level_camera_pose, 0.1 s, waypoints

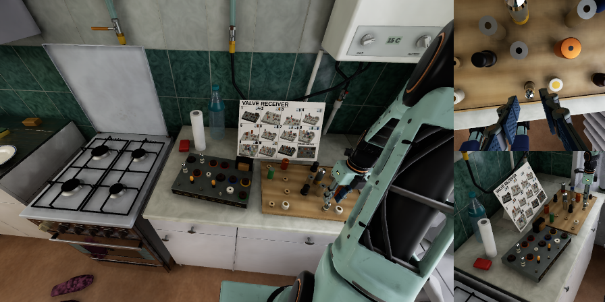R 404 608 378, 0 100 0, 100 0 3, 35. Base. Camera 712, 0 69 72, 100 0 0
R601652344500600500600500503035 B500500500

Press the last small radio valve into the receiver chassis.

B499500500
